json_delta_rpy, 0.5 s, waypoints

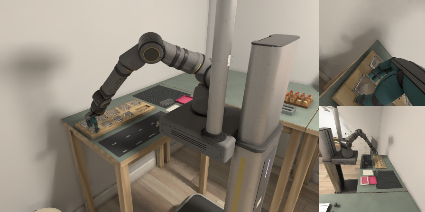R 500 307 29, 2 -3 -100, 100 -2 2, 38, tips 14 13 105, 17 64 106, 3 64 105. Base. Camera -368 748 584, 62 -65 -44, -73 -68 -2

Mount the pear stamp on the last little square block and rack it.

{"arm": {"position": {"x": -0.2, "y": 0.0, "z": -0.3}, "grip": 0.65, "thumb": {"thumb_x": 0.0, "thumb_y": -7.7, "thumb_z": 0.0}, "index": {"index_x": 0.0, "index_y": 7.4, "index_z": 0.0}, "middle": {"middle_x": 0.0, "middle_y": 7.3, "middle_z": 0.1}}, "base": {"forward": 0.1, "left": 0.1, "turn_left": 0.0}}
